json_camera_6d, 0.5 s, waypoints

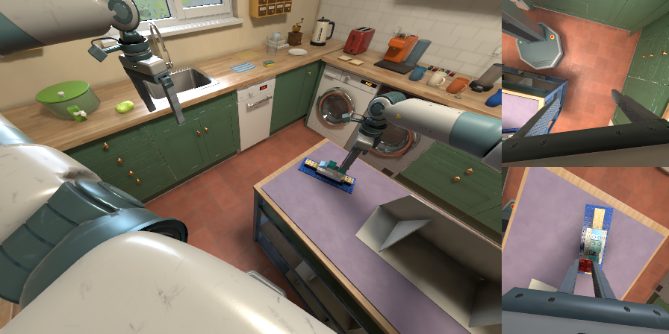R 393 -13 688, -1 64 77, 55 -64 54, 31. L -289 -181 564, 0 63 77, -86 -39 32, 128. Base. Camera 1527, 0 -63 -78
{"right": {"position": [0.393, -0.013, 0.688], "rotation": [-0.835, -0.429, 0.344, 0.549, -0.638, 0.540], "gripper": 0.031}, "left": {"position": [-0.289, -0.181, 0.564], "rotation": [-0.509, 0.667, -0.544, -0.860, -0.394, 0.322], "gripper": 0.128}, "base": [0.000, 0.000, 0.000]}

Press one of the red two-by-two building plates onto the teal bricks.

{"right": {"position": [0.409, -0.014, 0.716], "rotation": [-0.836, -0.428, 0.345, 0.549, -0.646, 0.531], "gripper": 0.001}, "left": {"position": [-0.289, -0.181, 0.564], "rotation": [-0.510, 0.667, -0.543, -0.860, -0.395, 0.322], "gripper": 0.128}, "base": [0.000, 0.000, 0.000]}
